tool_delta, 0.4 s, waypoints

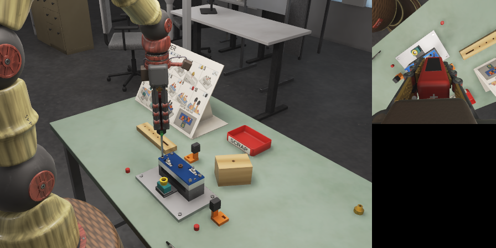R -76 516 903, 2 100 -1, -10 2 99, 41. Camera 735, 0 51 86, 100 0 0

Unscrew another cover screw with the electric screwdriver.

R500499507500500500490
